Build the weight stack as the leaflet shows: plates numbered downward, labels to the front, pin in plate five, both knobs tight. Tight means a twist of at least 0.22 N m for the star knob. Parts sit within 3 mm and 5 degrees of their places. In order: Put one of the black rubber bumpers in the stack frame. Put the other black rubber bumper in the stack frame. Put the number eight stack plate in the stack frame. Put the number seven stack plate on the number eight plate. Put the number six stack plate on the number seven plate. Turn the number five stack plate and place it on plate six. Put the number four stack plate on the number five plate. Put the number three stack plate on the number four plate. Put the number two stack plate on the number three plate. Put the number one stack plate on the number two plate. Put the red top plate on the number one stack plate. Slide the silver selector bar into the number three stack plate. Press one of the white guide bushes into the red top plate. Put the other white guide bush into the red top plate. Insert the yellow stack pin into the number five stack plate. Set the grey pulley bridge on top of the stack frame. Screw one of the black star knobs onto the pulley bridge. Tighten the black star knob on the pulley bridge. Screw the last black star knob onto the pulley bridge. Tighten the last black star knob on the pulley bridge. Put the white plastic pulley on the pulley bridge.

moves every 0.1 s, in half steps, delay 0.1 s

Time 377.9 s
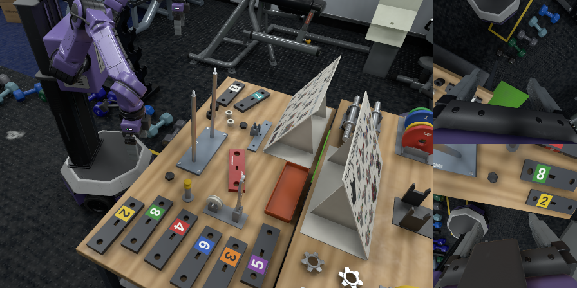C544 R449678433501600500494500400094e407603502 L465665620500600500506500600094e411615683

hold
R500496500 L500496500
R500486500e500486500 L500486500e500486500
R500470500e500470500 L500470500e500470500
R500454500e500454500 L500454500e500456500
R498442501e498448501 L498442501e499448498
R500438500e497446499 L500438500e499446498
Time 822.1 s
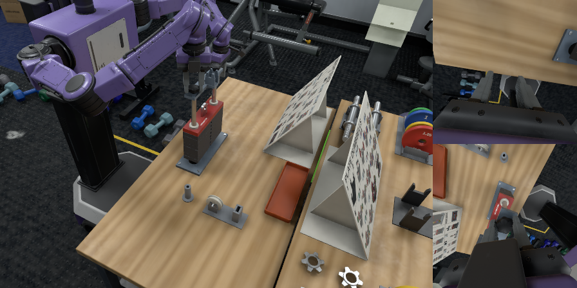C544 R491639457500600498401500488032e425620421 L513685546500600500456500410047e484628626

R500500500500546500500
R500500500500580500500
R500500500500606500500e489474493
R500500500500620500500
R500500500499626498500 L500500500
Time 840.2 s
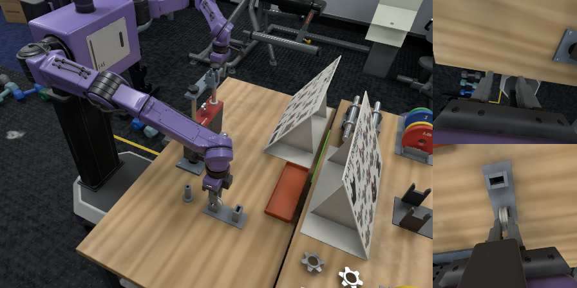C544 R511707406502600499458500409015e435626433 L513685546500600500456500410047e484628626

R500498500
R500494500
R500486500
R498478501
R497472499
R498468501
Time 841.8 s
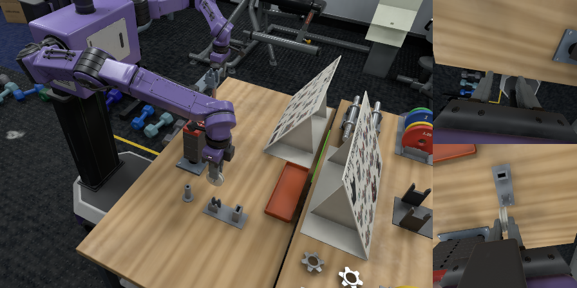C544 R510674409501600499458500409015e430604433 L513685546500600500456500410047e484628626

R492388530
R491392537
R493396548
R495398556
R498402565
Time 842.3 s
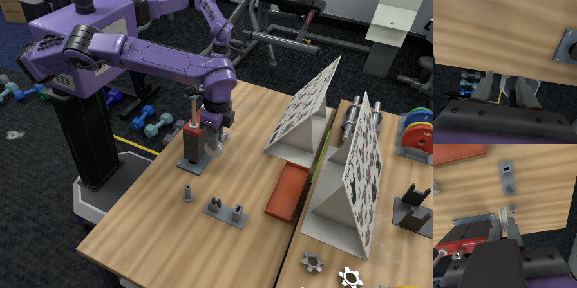C544 R508650417501600499457500410015e426593437 L513685546500600500456500410047e484628626

R501406571e496466530
R500408573
R500410573
R499412574
R497420575
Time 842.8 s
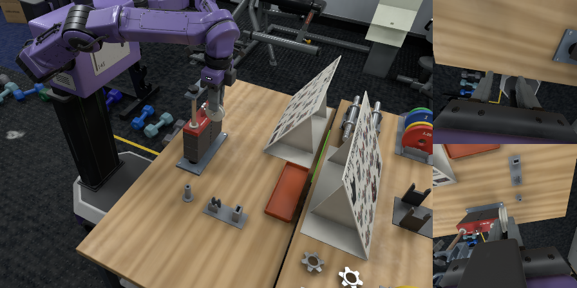C544 R508629432501600499457500410015e426586445 L513685546500600500456500410047e484628626

R496432578
R497448580
R496464581
R494476582
R494484582
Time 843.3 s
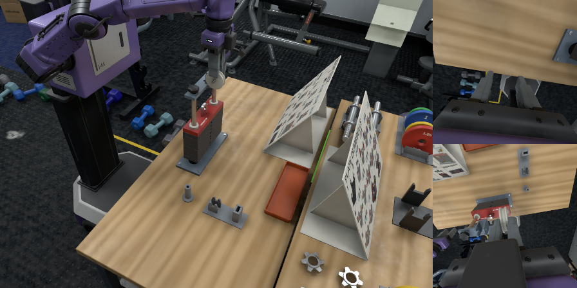C544 R507617448501600499457499410015e426583453 L513685546500600500456500410047e484628626

R495488579
R494494570
R494500561
R493506548
R493508536
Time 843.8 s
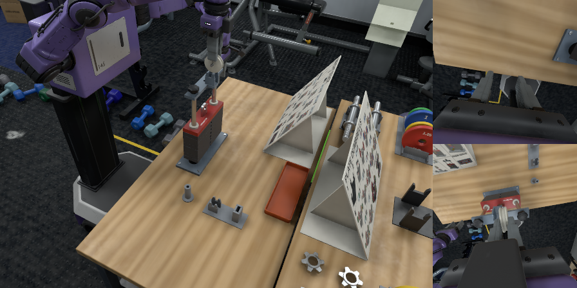C544 R506614465501600499457499410015e424579460 L513685547500600500456500410047e484628626

R495508524
R497506515
hold
hold
hold
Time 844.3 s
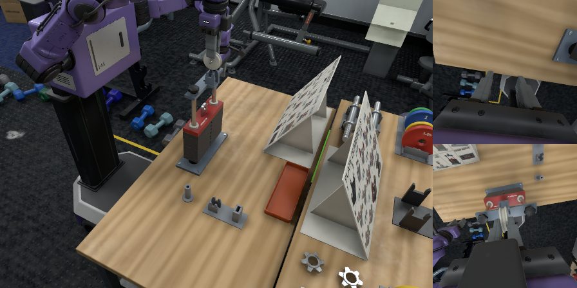C544 R505616471501600499457500410015e423577462 L513685546500600500456500410047e484628626

R500502500
R500508500
R502514499
R500518500
R500520500
R497522499e496500489
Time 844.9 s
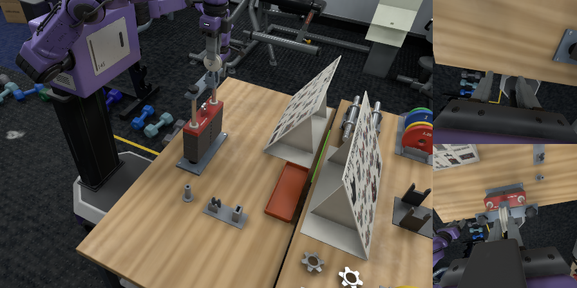C544 R505619471501600499457500410015e423577461 L513685546500600500456500410047e484628626

R497524499
R498524501
R500522500
R500518500
R500516500
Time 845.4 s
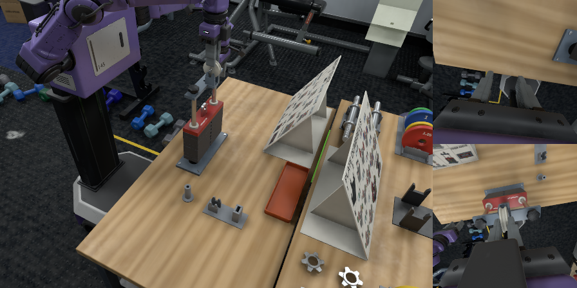C544 R505624471501600499457500410015e422577459 L513685546500600500456500410047e483628626

R500512500
hold
hold
hold
hold
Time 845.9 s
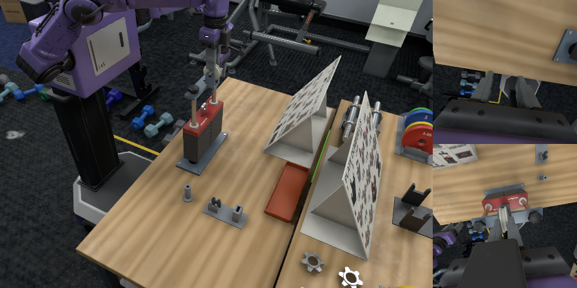C544 R505626471501600499457500410015e422577459 L513685546500600500456500410047e484628626

R500504500
R500510500
R499514498
R499512498
R499510498
R498510501
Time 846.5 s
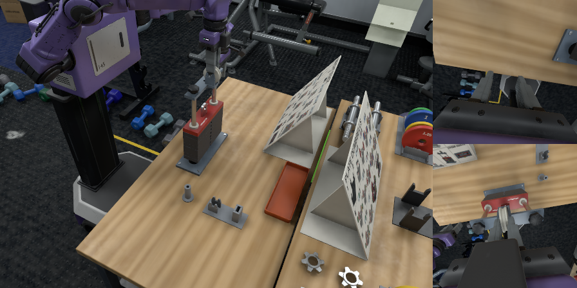C544 R505628471501600499457500410015e422577459 L513685546500600500456500410047e484628626

hold
hold
hold
R500512500
R500514500
R500516500
